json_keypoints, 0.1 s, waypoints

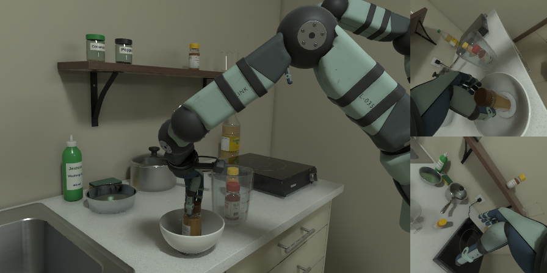R 523 -57 1308, 0 0 -100, 100 0 0, 81, tips 13 -10 103, 18 89 104, 3 89 105, -11 90 102. L 492 321 1016, 0 -1 -100, -50 86 -1, 53, tips 12 -6 105, 17 -72 105, 3 -72 105, -10 -70 102. Camera 31 805 1290, 66 -73 -17, -74 -67 4
{"right": {"points": [522.8, -57.0, 1427.9, 472.2, -57.2, 1308.0, 572.8, -57.3, 1307.8], "thumb": [12.5, -10.3, 103.3], "index": [17.8, 89.0, 104.3], "middle": [3.3, 89.5, 105.3], "ring": [-10.6, 89.9, 102.2]}, "left": {"points": [492.1, 321.9, 1136.2, 473.2, 352.5, 1016.0, 510.3, 289.2, 1016.4], "thumb": [12.3, -6.2, 104.6], "index": [17.4, -72.1, 105.4], "middle": [2.9, -72.2, 105.4], "ring": [-10.5, -69.8, 102.4]}}

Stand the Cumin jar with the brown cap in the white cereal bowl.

{"right": {"points": [522.7, -57.4, 1427.9, 472.3, -57.5, 1308.0, 572.9, -57.6, 1307.9]}, "left": {"points": [491.9, 320.0, 1136.5, 473.1, 352.6, 1016.6, 510.7, 288.2, 1016.4], "thumb": [12.5, -6.2, 104.6], "index": [17.4, -72.8, 105.4], "middle": [3.0, -72.9, 105.4], "ring": [-10.4, -72.6, 102.4]}}
